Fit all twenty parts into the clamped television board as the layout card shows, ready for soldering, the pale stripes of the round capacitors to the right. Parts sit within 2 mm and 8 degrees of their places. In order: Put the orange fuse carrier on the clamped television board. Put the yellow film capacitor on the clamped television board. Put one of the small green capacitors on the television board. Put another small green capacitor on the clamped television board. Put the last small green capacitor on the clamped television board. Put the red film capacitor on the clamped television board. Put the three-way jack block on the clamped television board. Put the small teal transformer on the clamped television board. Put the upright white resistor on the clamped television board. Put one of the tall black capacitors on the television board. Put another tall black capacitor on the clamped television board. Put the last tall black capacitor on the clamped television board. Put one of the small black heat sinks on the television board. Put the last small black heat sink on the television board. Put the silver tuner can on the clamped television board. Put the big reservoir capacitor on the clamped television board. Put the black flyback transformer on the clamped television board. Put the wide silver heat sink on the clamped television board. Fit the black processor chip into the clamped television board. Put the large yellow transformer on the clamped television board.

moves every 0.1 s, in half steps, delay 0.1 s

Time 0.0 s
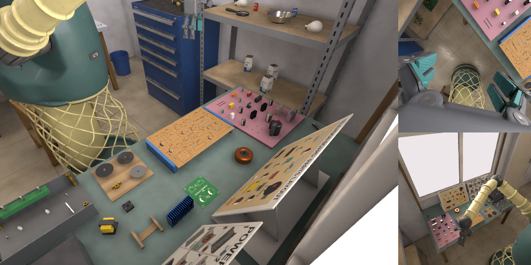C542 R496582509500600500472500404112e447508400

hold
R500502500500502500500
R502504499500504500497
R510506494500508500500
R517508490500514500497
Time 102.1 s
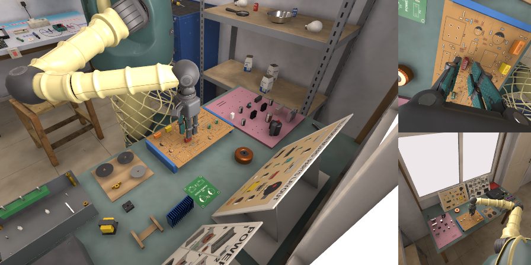C542 R494635405500600500429500570026e373584398

R551496547500474500504
R562498559500468500500
R567498566500466500503
R571498566500466500500
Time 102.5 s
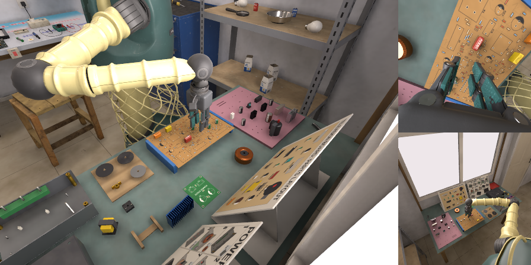C542 R505635415499600500416499553033e385577393

R572500564501464498504
R573498560501464498500
R573498560501464498503
R575500560500464500500e601456495
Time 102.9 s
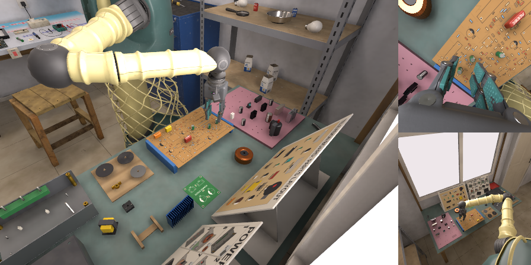C542 R521635428499600499404500530040e406564389

R574500562502464501504
R572500564502466499500
R572498562501466498503
R572498564501464498500
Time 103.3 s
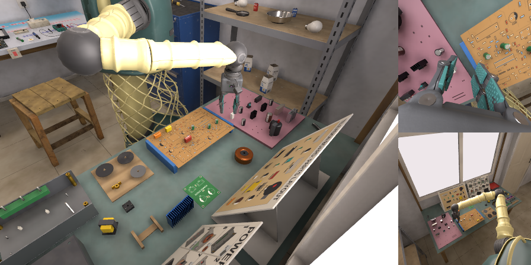C542 R536635442499600499400499504047e429554389

R573496564501464498504
R572496562501464498500
R570498563501464498503
R570500563501466498500e591486530
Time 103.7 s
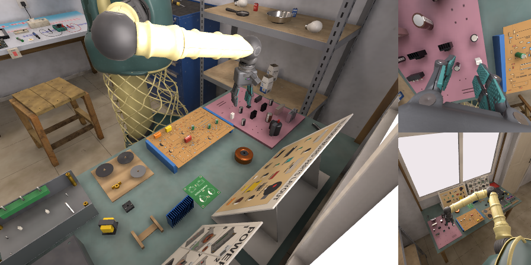C542 R552635455499600499403499476054e451546393

R572498562501466498504
R570500561502464501500
R566500560500464500503
R562500559501468498500
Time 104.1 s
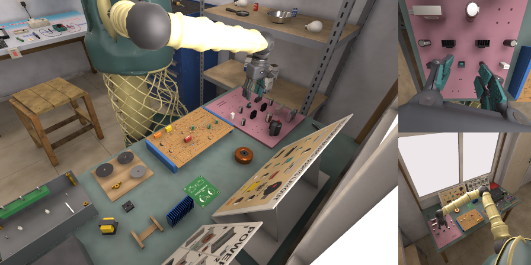C542 R567635468499600500413499452060e471543401

R558500553501470498500
R545504540501474498500
R532508528501480498500
R520512518501488498500
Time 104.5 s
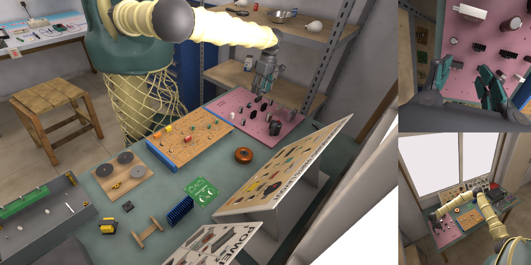C542 R578636478500600499425499434060e486541409

R513518514501494498504
R509532511
R506540508
R503536505e510522501
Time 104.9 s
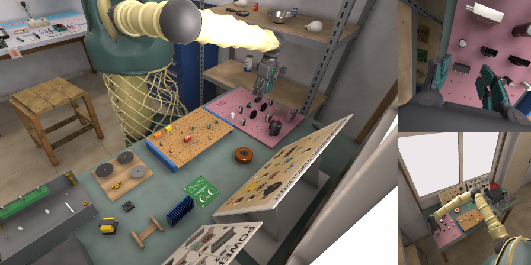C542 R581641481500600500428500431064e491543412

R499522502
R499512502500500500497
hold
hold
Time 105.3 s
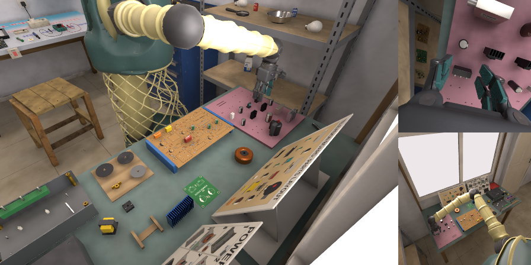C542 R581646482500600500428500431062e493546412

hold
R498498499
hold
hold
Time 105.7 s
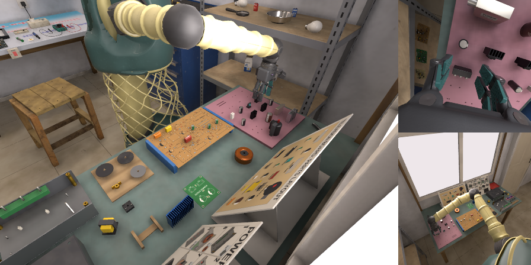C542 R581645481500600500428500431061e492546412

hold
R499504502
R501510502500500500496
R502518501
R502522501500500500495
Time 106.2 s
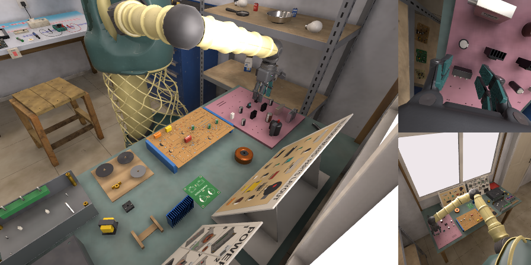C542 R581647482500600500428500431057e493547412

R502520501
R501512502
R499506502
hold
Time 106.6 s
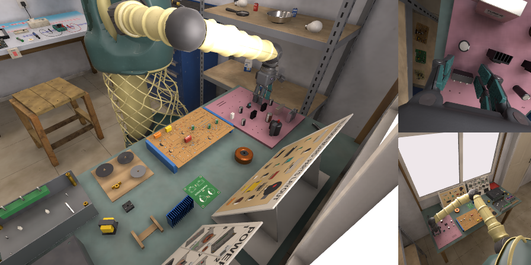C542 R582651482500600500428500431056e494549412

hold
R500498500500502500484
hold
hold
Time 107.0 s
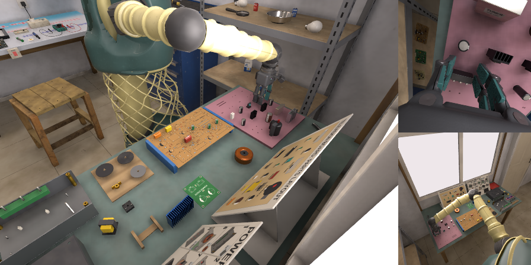C542 R581651482500600500427500432045e494549412

hold
hold
R500500500500500500493
R499500502500500500504
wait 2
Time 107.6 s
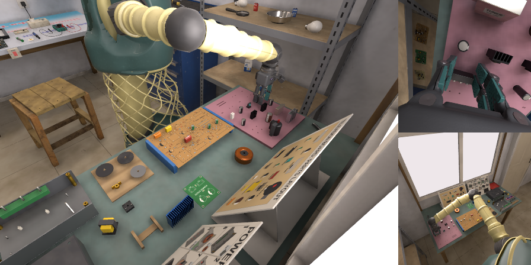C542 R581651482500600500427500432045e494549412

R500498500
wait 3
R500492500
R500484500
R500472500
R499464502
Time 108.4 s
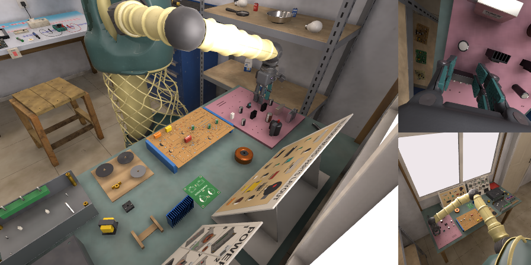C542 R582649481500600500427500432045e493548412

R496456501
R490454497
R478460490
R461472483
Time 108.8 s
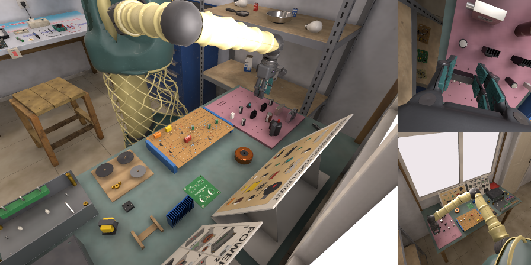C542 R581640481500600500427500432045e491544411

R441486473
R427496465e428508459
R415498462
R409498460
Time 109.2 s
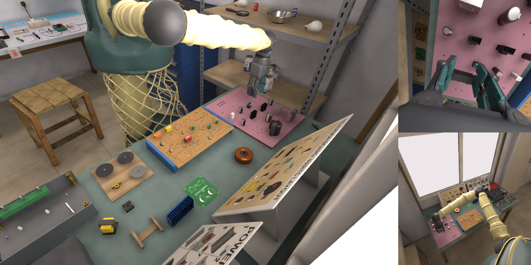C542 R569637476501600500427501432045e479543404

R406498457
R407498455
R407498455
R405500455e388534469
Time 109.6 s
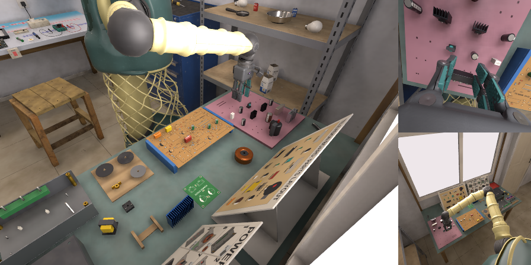C542 R549636466501600500427501432045e457546395

R405500455
R405500455
R406500457
R407500460
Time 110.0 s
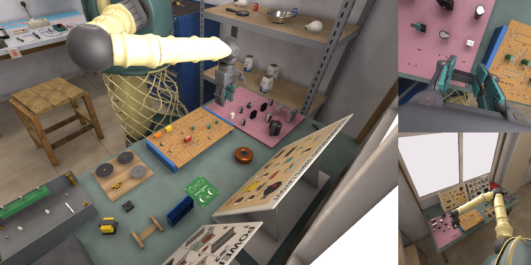C542 R529636456501600500427501432045e431554389

R419500463
R430500468
R447504475
R461506483
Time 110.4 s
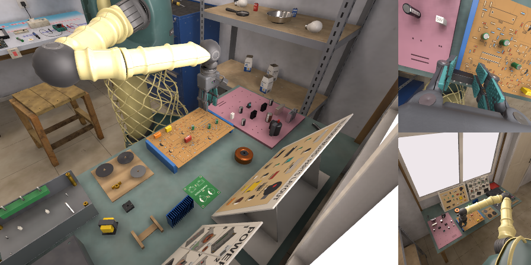C542 R511636448501600500427501432045e407565389

R474512489
R483516493
R492518498
R498516499
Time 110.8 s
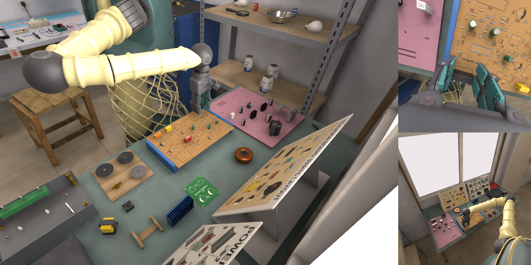C542 R504639445500600500427500432045e398570390

R502510501
hold
hold
hold
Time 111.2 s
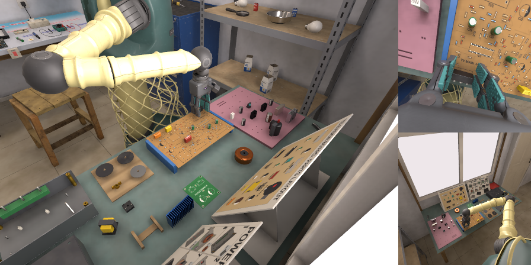C542 R504641445500600500427500432045e399570390

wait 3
R498502499498498499500
R498506499
R499506502
R501506502
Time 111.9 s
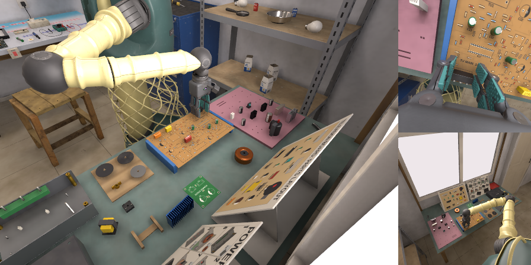C542 R504642445500600499428500431045e398570390

R501508502
R499510502
R500510500
R500510500
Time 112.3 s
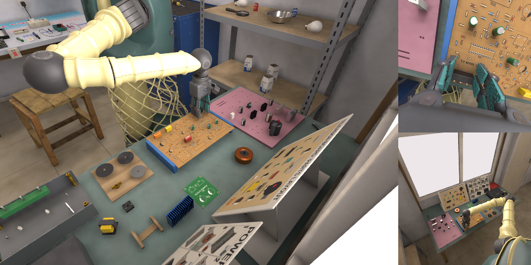C542 R504643445500600499428500431045e399570390

hold
hold
hold
R500504500500502500514
R500504500500502500509
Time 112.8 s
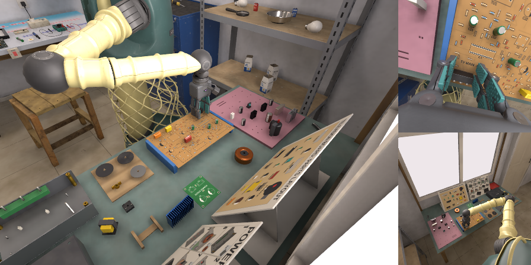C542 R504644445500600499428500431045e399570390

hold
R499498502
hold
hold
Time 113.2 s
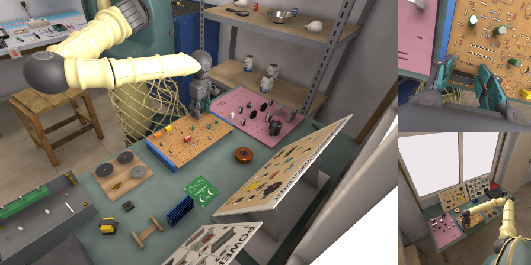C542 R504645445500600500427500431054e399570390

hold
R500490500
R500482500
R499478502
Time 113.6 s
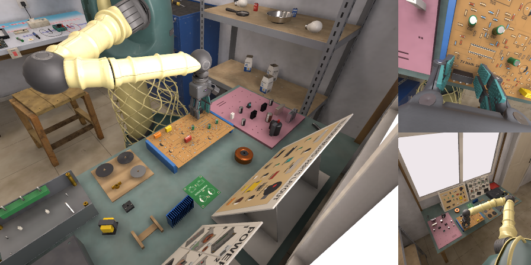C542 R504643445500600499427500431054e399570390

R499478502
R501476502
R503474503
R509478505500502500500
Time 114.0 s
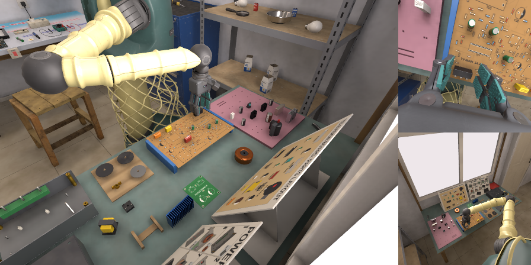C542 R504638445500600499427500431054e398570390

R515484506500508500503
R522492510500518500503
R529498514500524500496
R537500517500530500500
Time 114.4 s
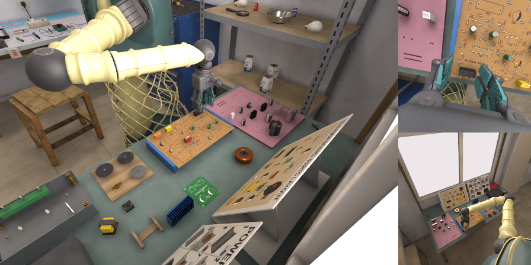C542 R508635447500600499421500438057e402567389

R545498519500534500492
R548498522500534500500
R548498522500534500500
R548496520500536500500
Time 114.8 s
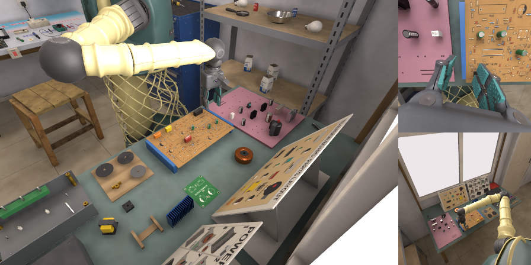C542 R517635451500600499409499459049e415560388

R548498520501536498496e560480502
R548500522501534498500
R545502523501534498500
R548500522500536500500
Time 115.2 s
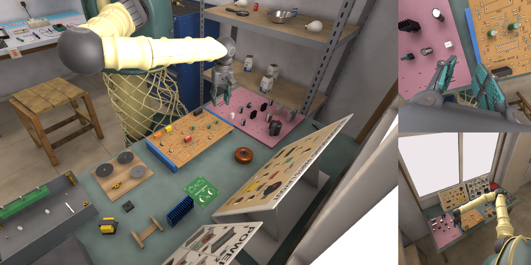C542 R528635455500600500401500485045e429554389

R548498522500536500497
R548496522501534498500
R546498521501534498500
R546498521500536500500
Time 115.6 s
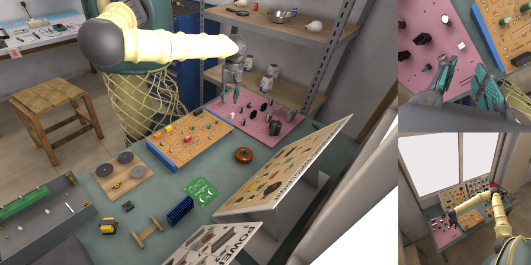C542 R538635460500600500401500512042e442550391

R546498521500536500496
R546498521501534498500
R546498521501534498500
R548498520500536500500
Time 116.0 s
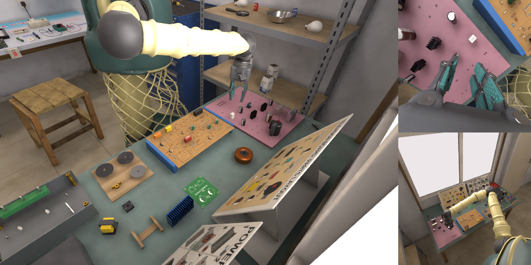C542 R548635464500600500407500538038e454546394

R550500520500536500497
R547500519501534498500
R539500515499532498500
R530504512498528499500
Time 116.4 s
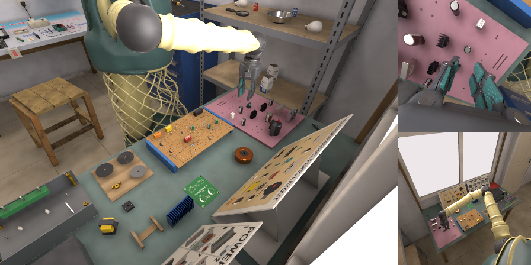C542 R559635468500600500420500561034e465543398

R522508512500522500500
R516512509501516498500
R511514505501510498503
R507526504500504500503
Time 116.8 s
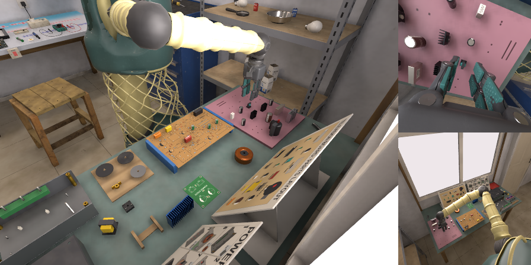C542 R563637470500600500431500572035e471543401

R505538504500500500496
R503536503e508520502
R499524502
R499510502
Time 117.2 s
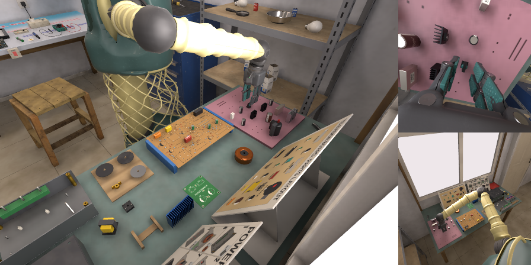C542 R564644471500600500431500573034e474545402

hold
hold
hold
hold
hold
